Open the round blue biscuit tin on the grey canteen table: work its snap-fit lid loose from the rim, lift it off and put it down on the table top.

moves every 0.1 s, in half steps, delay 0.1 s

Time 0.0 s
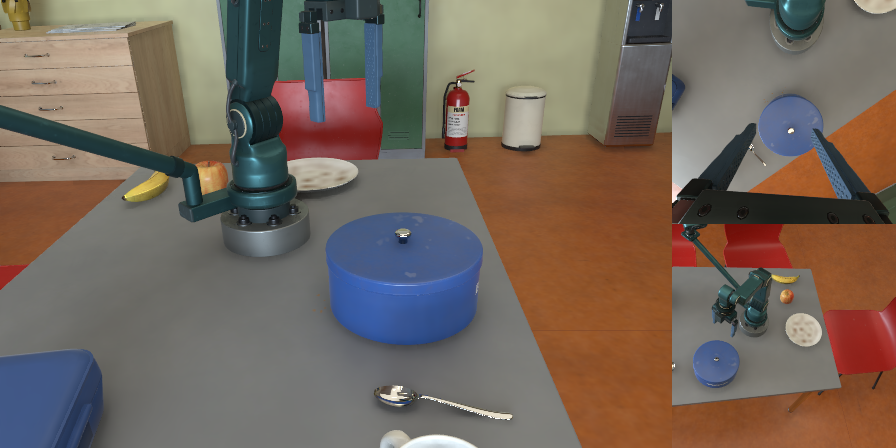C525 R501540418499600500576501565080

hold
R503504499
R508512495500500500493
R518526492
R530540488500500500493
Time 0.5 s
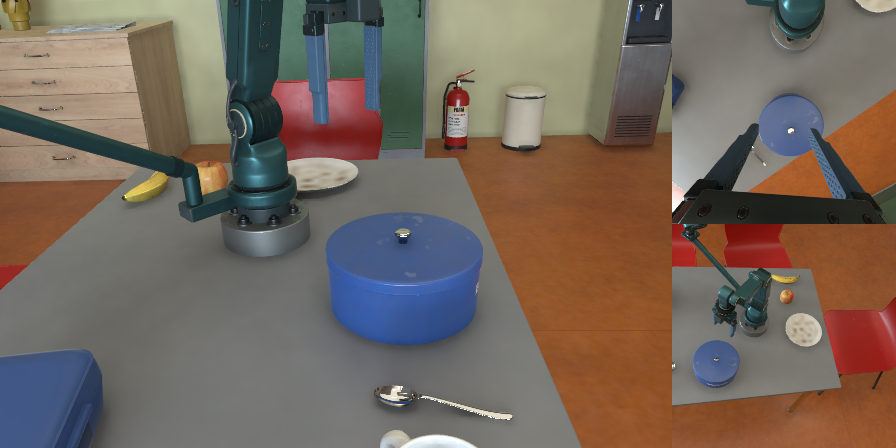C525 R502542417499600500576501565073

R538554482
R542566477500500500492
R545574476
R545578476500500500493
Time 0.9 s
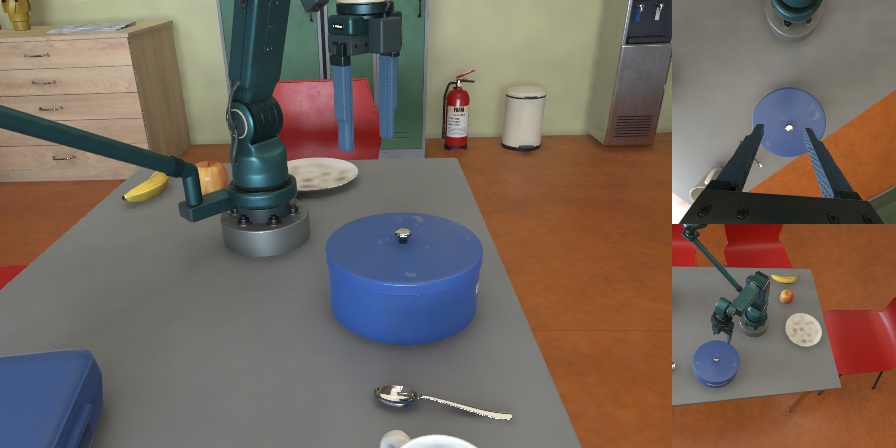C525 R509552414499600500576501565058

R542578479
R537578481499500497495
R529572485499500497500
R521564489
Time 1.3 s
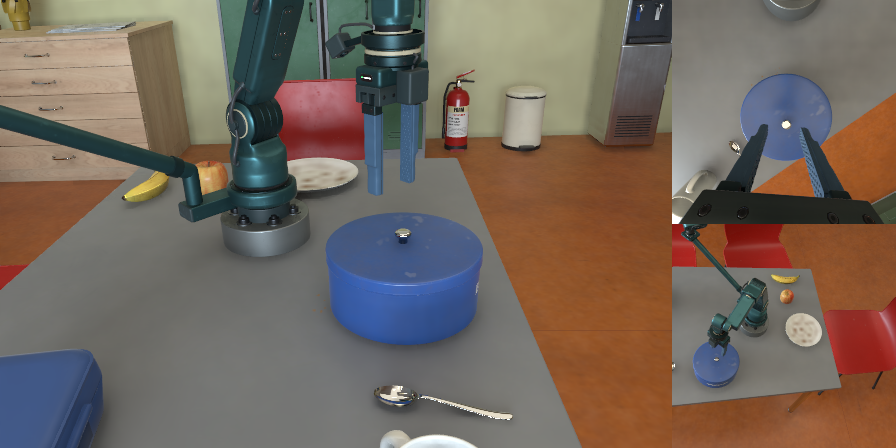C525 R515565411499600500576501565046

R514550492
R508538496
R503524499
R502512501500500500503
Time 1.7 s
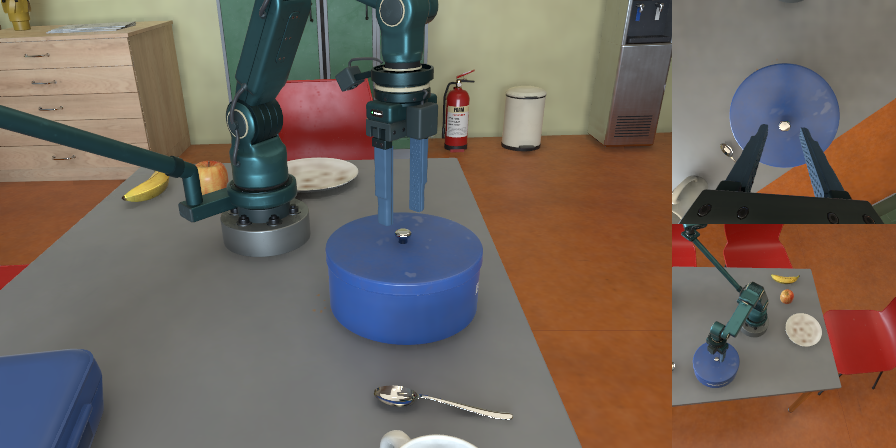C525 R517572410499600500576500565046

R500504500
R500500500500500500496
hold
R500500500
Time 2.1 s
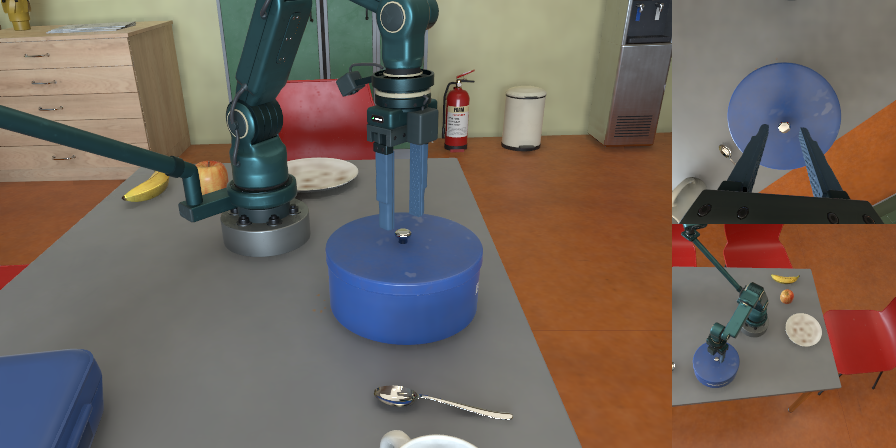C525 R517573410499600500576500565045

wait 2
R500504500
R500510500500500500496
R502518501
R503524499500500500496
R502528501
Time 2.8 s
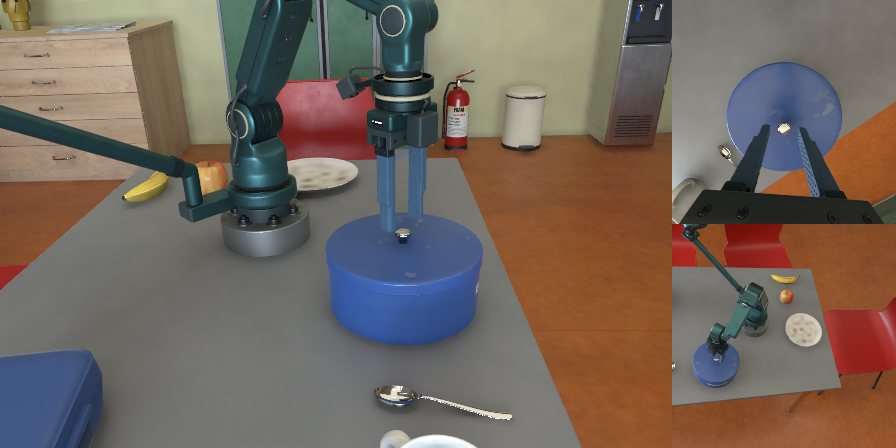C525 R517575410499600500576500565041

R502528501
R500524500
R500518500
R500512500
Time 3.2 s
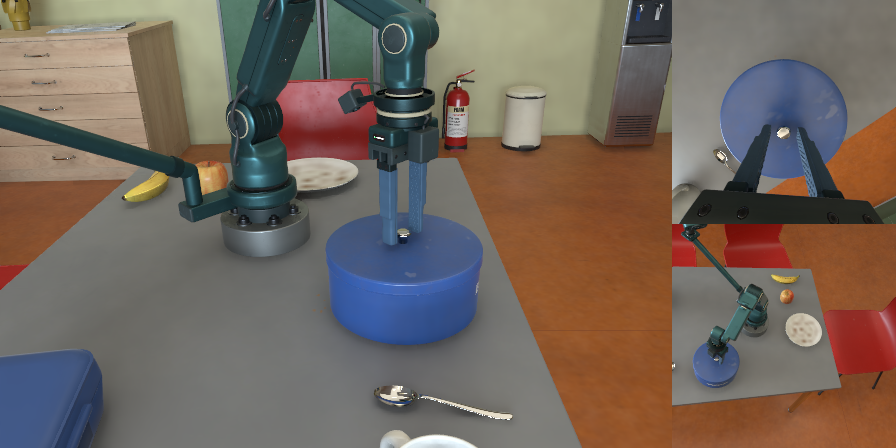C525 R518579410499600500576501565038

R500506500500500500503
hold
R500500500500500500460
hold
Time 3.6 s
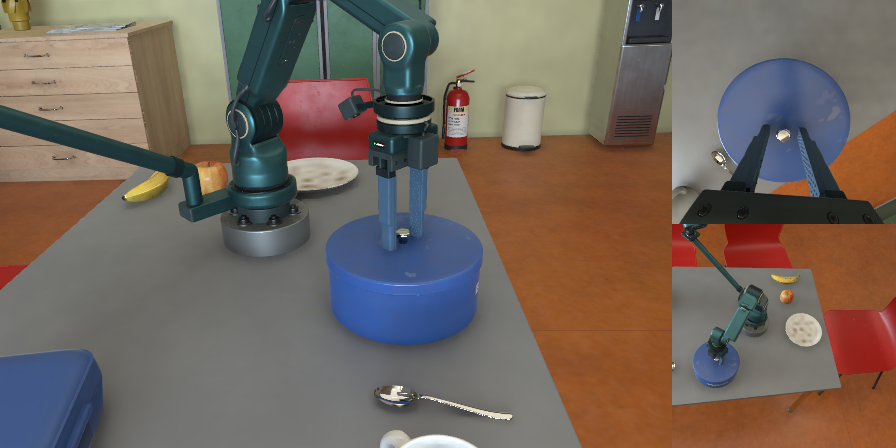C525 R518581410499600500576501565041

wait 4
R500498500
R502496501499500502500
hold
R502496501497500503500
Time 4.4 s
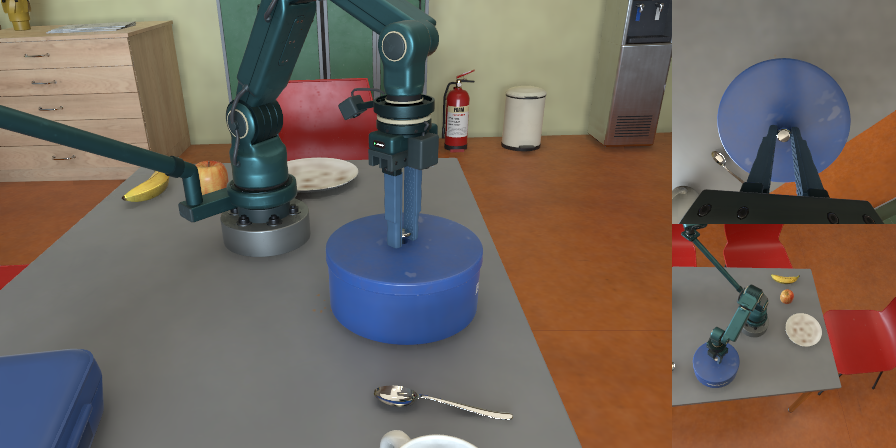C525 R518580410499600500576501565020

R500496500
hold
R500496500499500502500
R500496500497500503500
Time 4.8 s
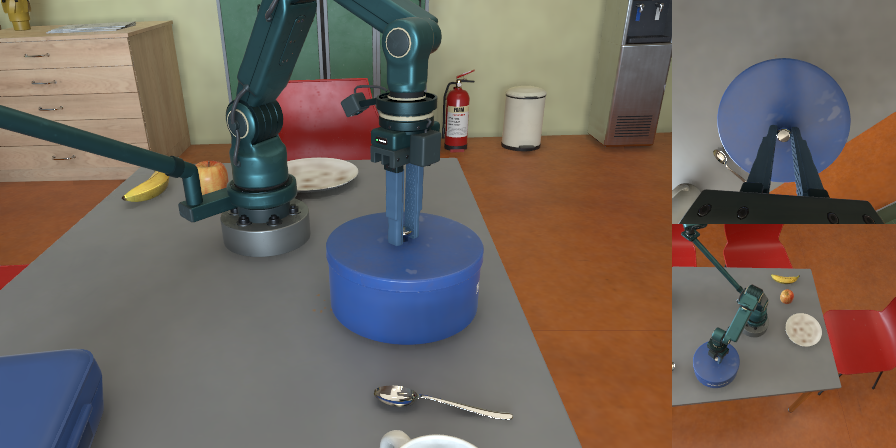C525 R518580410498600499576503565020

R500496500
hold
hold
hold
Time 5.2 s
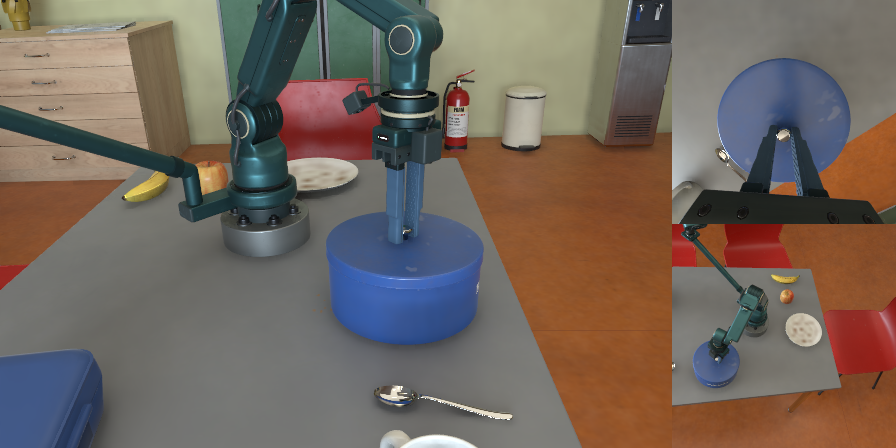C525 R518579410496600497576505565020

R500496500
R500494500503500499500
R501494498503500497500
R501496498503500497500
R500496500503500497500
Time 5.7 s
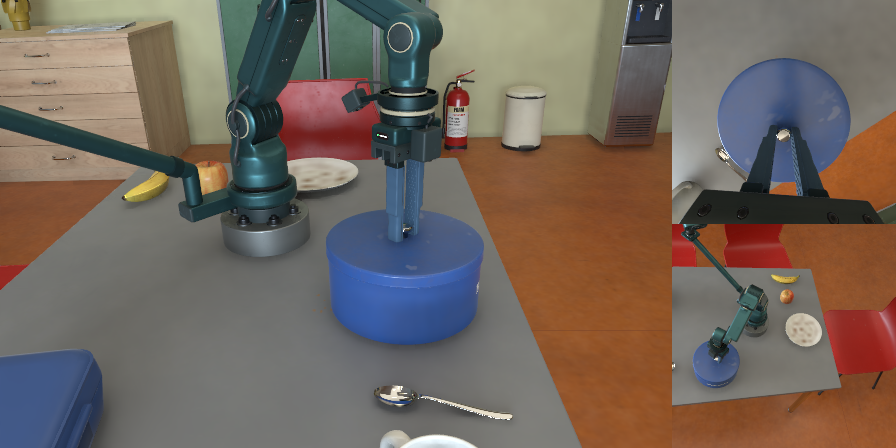C525 R518579410497600499576503565020

R500494500503500497500
R500492500504500495500
R500492500
R500492500503500497500
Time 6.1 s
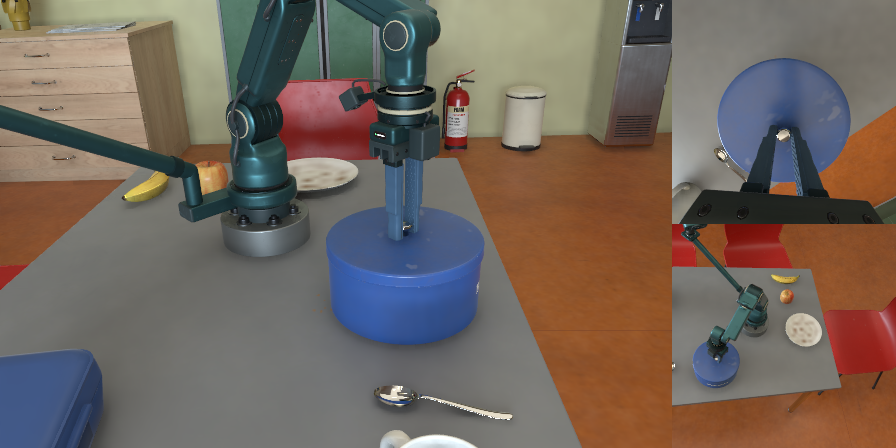C525 R518578410500600501576500565020

R498494499
R498496499501500498500
R498498499501500498500
R500498500
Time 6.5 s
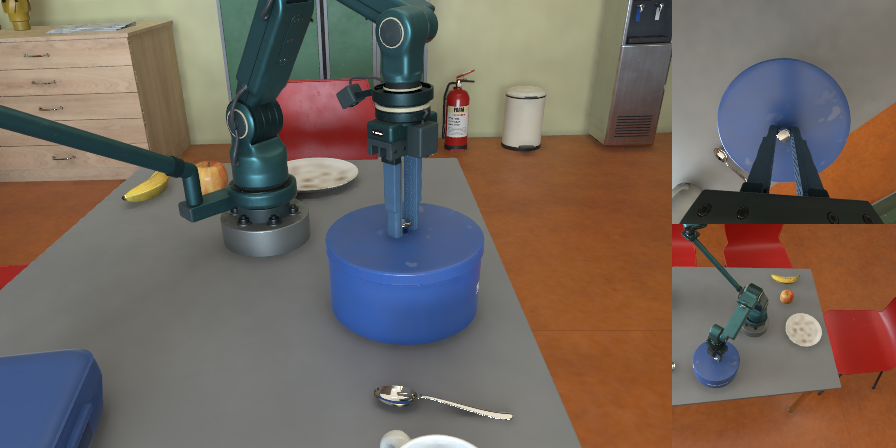C525 R518577410501600502576498565020

hold
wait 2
R500492500499500502500
R498484499
R500474500497500503500
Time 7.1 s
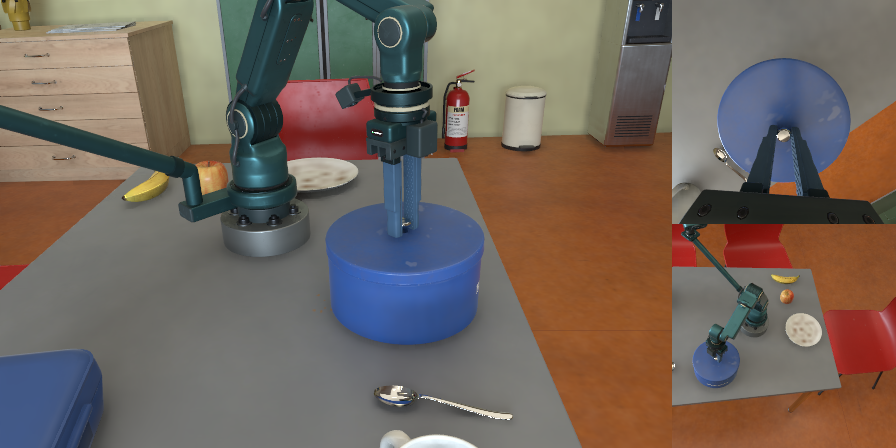C525 R518577410501600502576498565020

R500468500
R496466499
R491464497499502502500
R477470492499506502500
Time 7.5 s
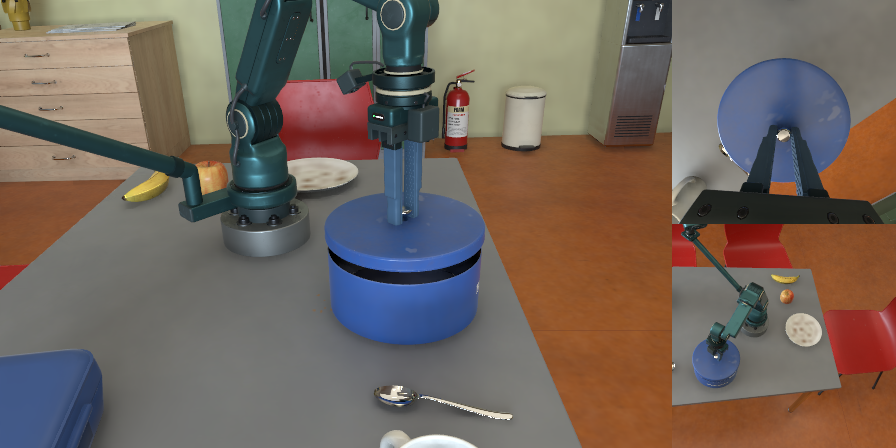C525 R517571409500600500576500565020

R463474484500510500500
R444482478500516500500
R430488470500520500500
R413494464499522502500
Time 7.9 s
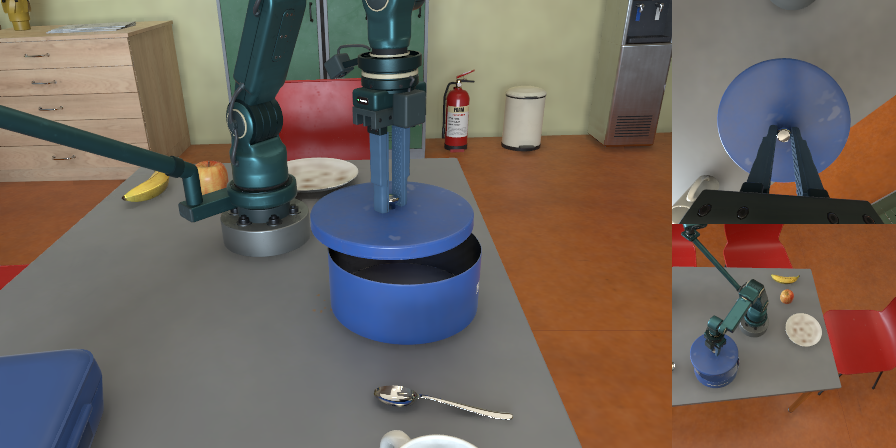C525 R511567407500600500580500560020

R401498457499526502500
R391502456499528502500
R387506454499530502500
R386512456499530502500
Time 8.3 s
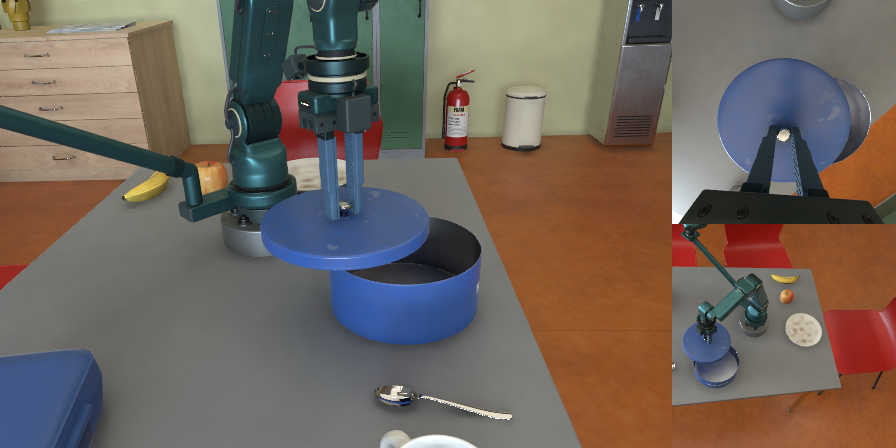C525 R495567400500600501588500548020

R388518457499528502500
R392526458499528502500
R397534460499526502500
R409546464499524502500
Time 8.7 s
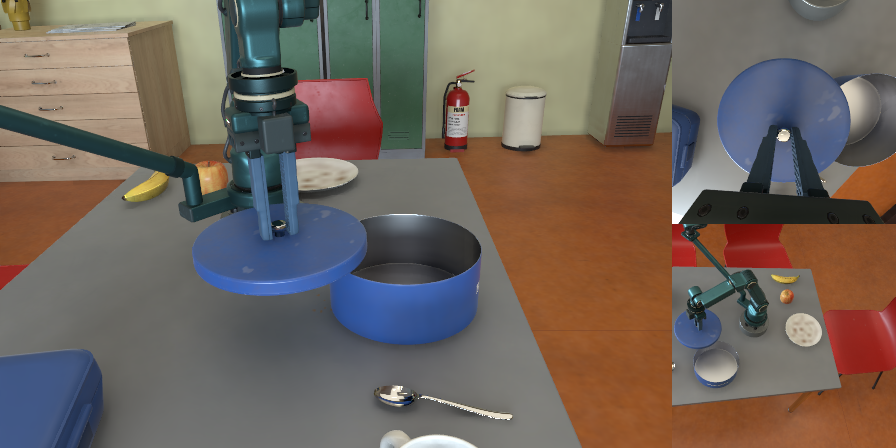C525 R478569394500600501594500534020

R422556469499520502500
R439562475499516502500
R454566481499512502500
R471566487
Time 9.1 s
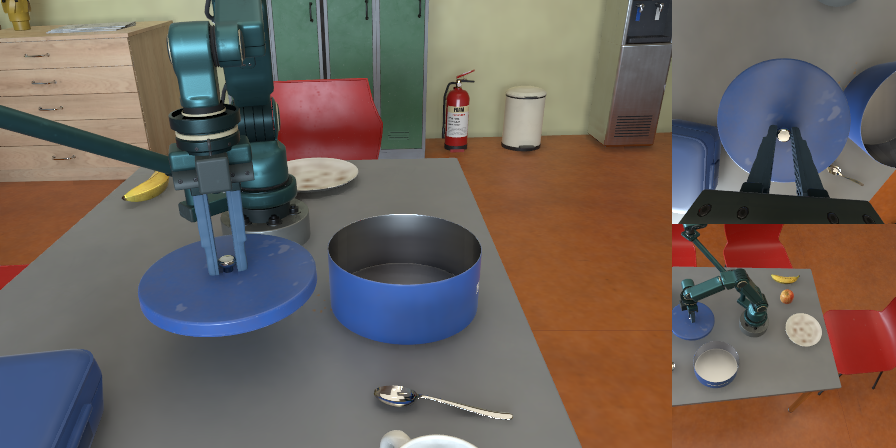C525 R464579388500600501598500521020

R486562493500504500500
R495556496
R499552497
R499544497
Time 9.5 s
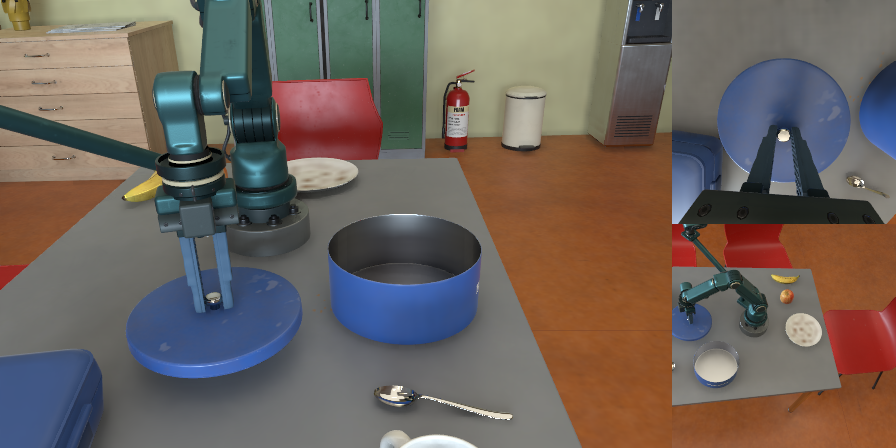C525 R461589386499600501598500519020

R500534500
R500526500
R500520500
R500516500
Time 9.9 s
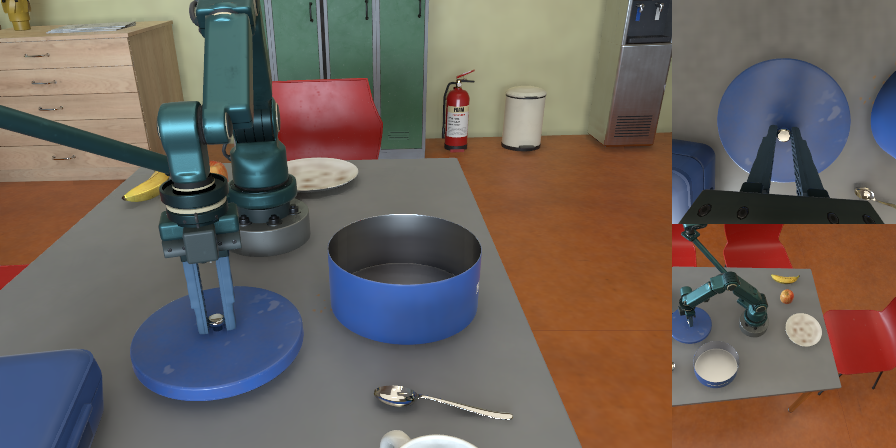C525 R461596386499600501598500519020

R500510500
R500506500
R500504500
hold
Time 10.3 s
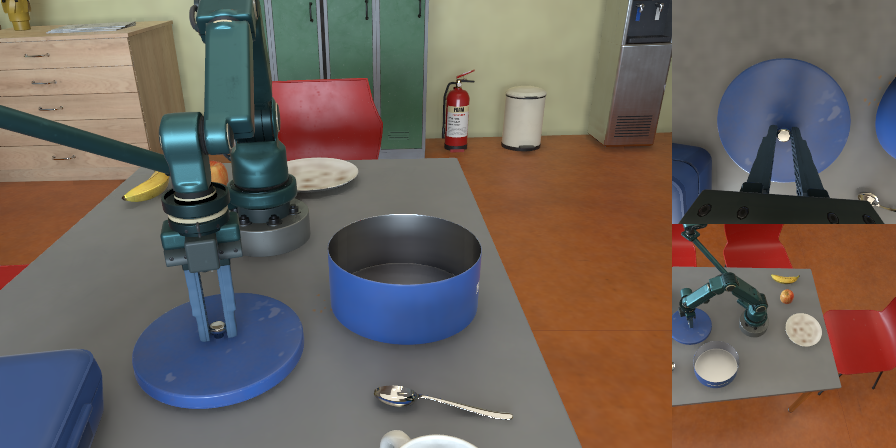C525 R461598386499600501598500519020

R500502500
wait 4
R500500500
R498502499
R498504499
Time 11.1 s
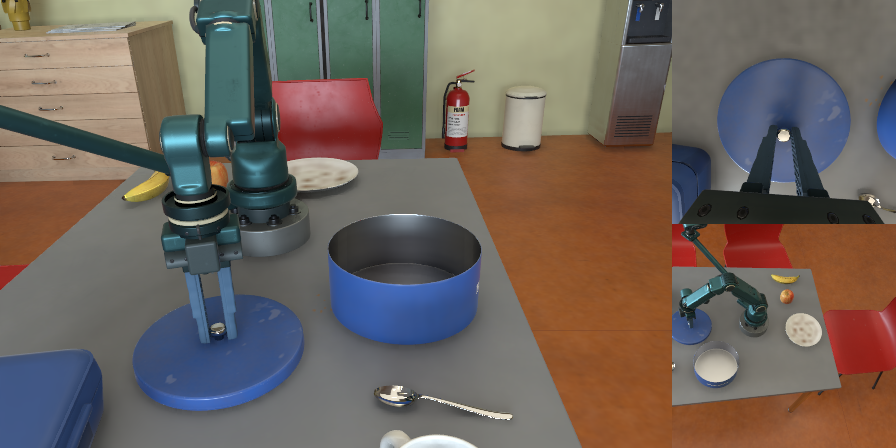C525 R461598386499600501598500519020

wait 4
R502504501
hold
R502506501
hold
hold
R500504500500500500520
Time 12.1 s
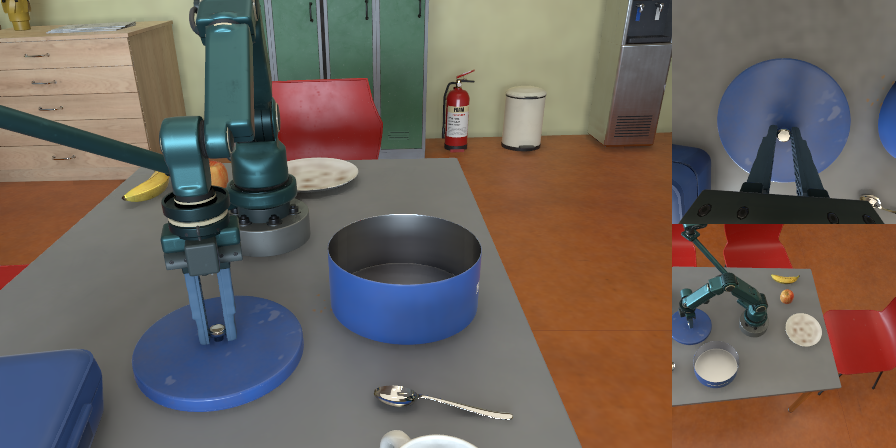C525 R461598386499600501598501519020

R500502500500500500532
R499500502
R500500500500500500496
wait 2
R500500500500500500506
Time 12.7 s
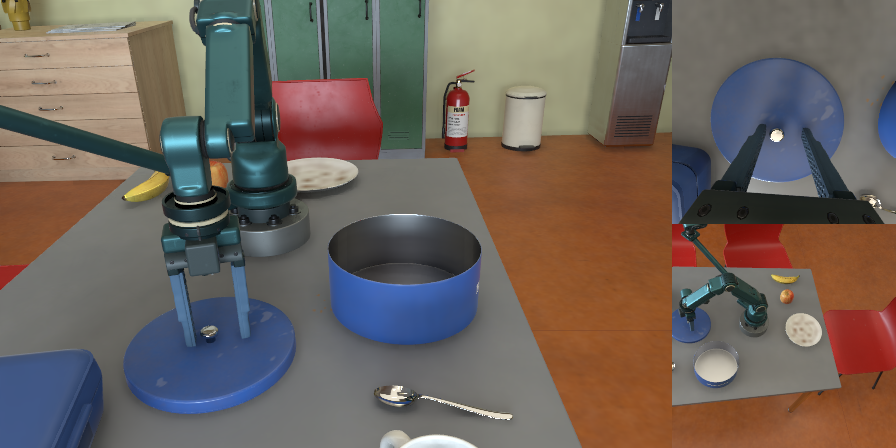C525 R461598386499600501598501519052

hold
R500498500500500500514
R500490500500500500504
R500478500
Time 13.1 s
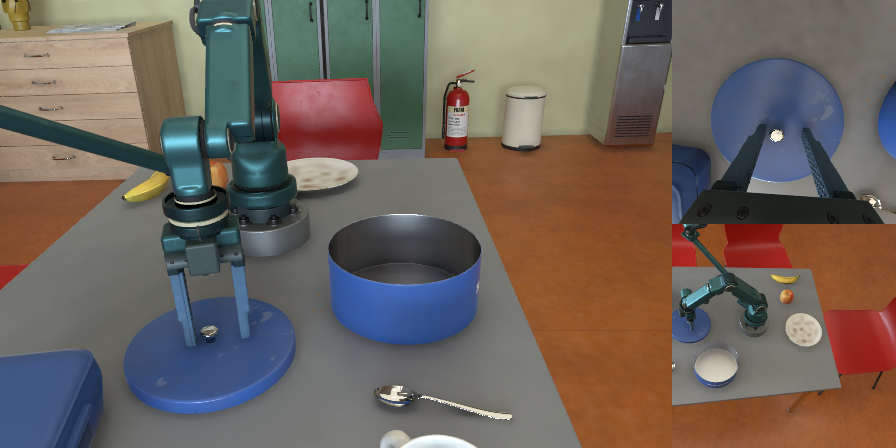C525 R461598386499600501598501519061

R500462500
R500446500500500500510
R501428503
R504412508500500500513
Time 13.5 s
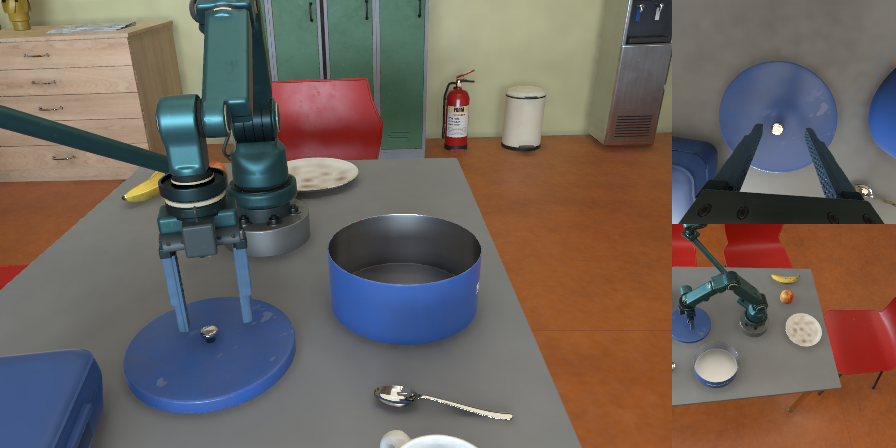C525 R461592386499600501598501519062

R505396515
R506388519500500500506
R506392519
R505402517
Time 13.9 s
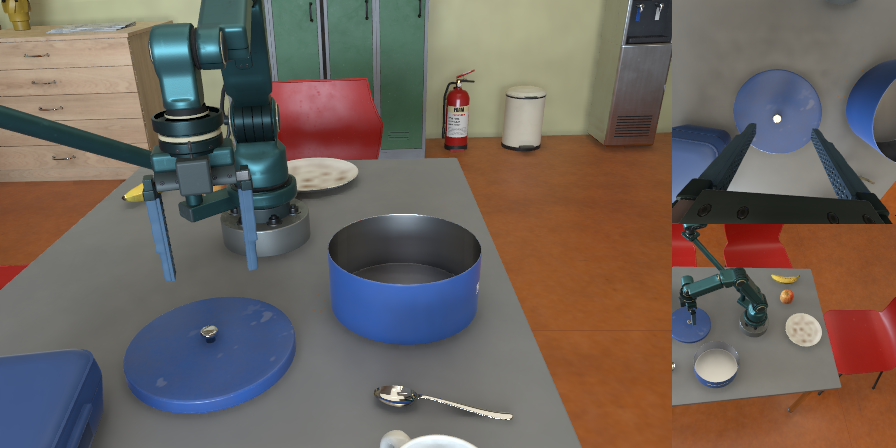C525 R462572389499600500598501519080

R502422511
R500444506
R499468504
R499486502
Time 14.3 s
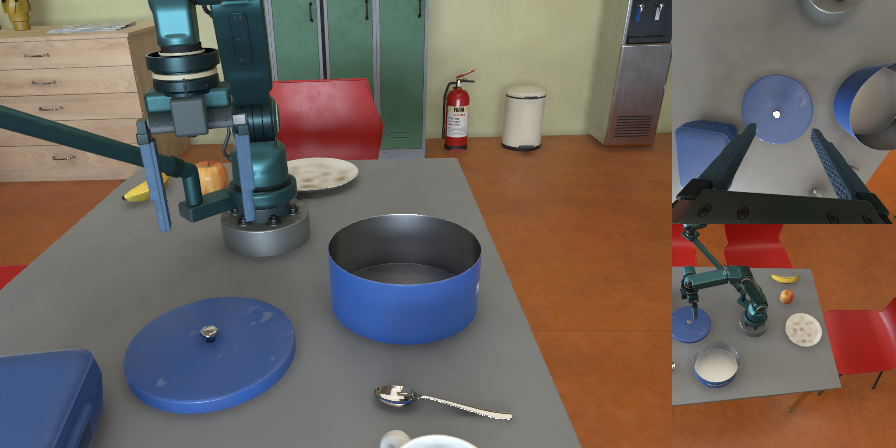C525 R462562390499600500598501519080

hold
hold
hold
hold
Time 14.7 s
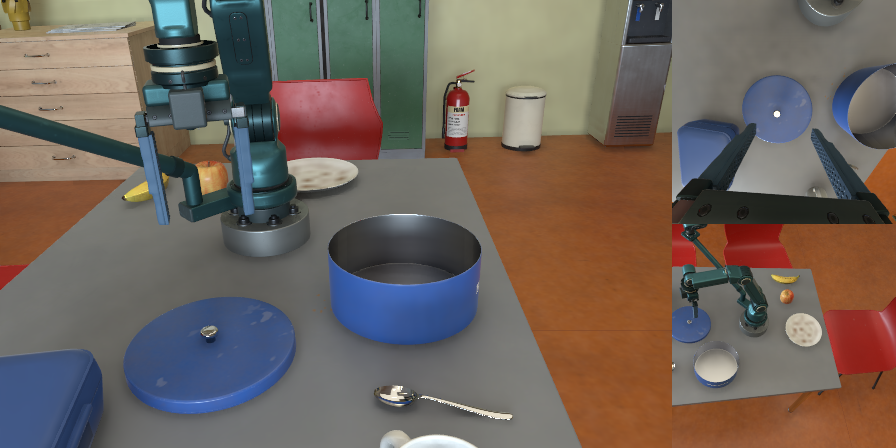C525 R462561390499600500598501519080

hold
hold
hold
hold
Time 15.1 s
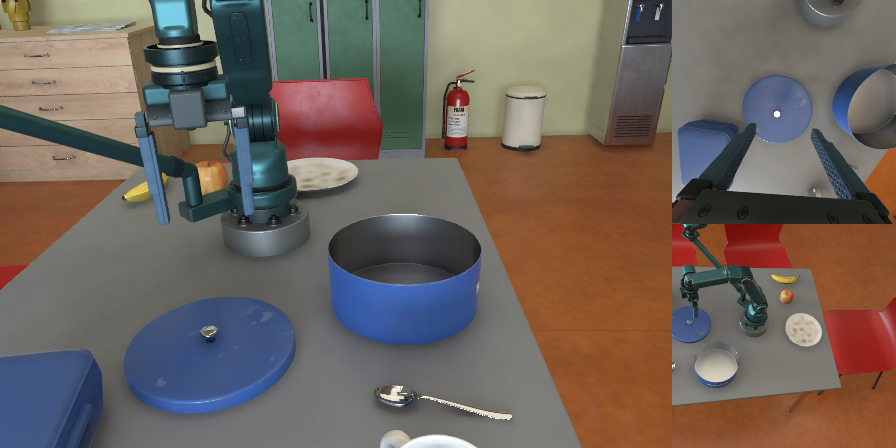C525 R462561390499600500598501519080

hold
hold
hold
hold
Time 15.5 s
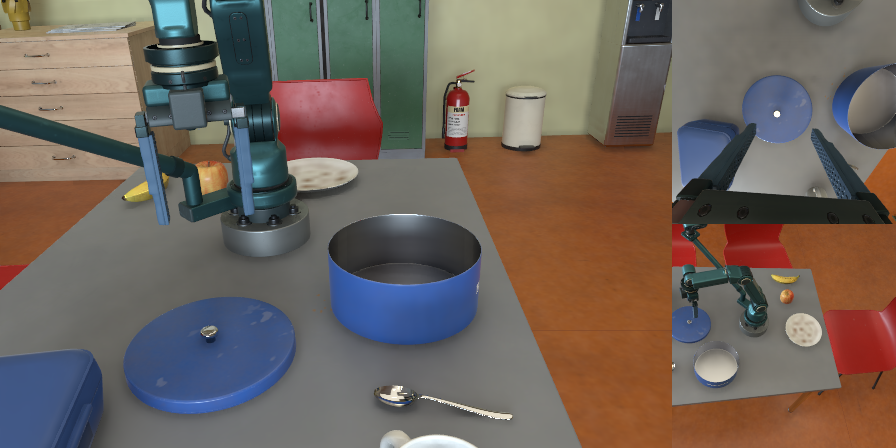C525 R462561390499600500598501519080

done
